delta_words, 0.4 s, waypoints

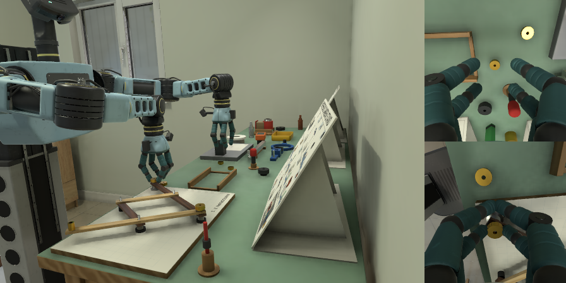R -187 289 920, 0 100 -1, 89 0 -45, 0, tips 19 -5 130, 19 6 130, -19 16 130, -19 -17 131. L 31 234 1118, -1 100 0, 42 0 91, 36, tips 19 26 131, 19 -26 131, -19 -26 131, -19 26 131. Base. Camera 326, -1 20 98, 100 5 0

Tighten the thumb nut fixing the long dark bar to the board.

R right 6 near 5 cw 21t500509495i500485492m500486494r500516493 L right 0t500500500i500501500m500500500r500501501 B500500500
